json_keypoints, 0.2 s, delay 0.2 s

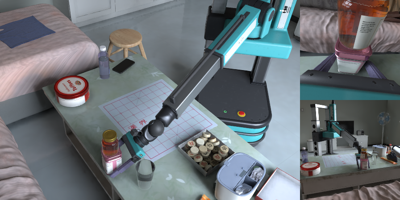R 865 -600 22, 46 -69 -56, -84 -55 0, 103. Camera 1729 -315 1192, -75 -10 -66, -16 99 3
{"arm": {"points": [810.1, -516.6, 89.0, 915.9, -566.1, 21.9, 813.6, -633.5, 22.1]}}

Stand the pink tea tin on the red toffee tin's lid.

{"arm": {"points": [810.3, -516.4, 89.6, 899.2, -577.4, 22.6, 830.0, -622.4, 22.6]}}
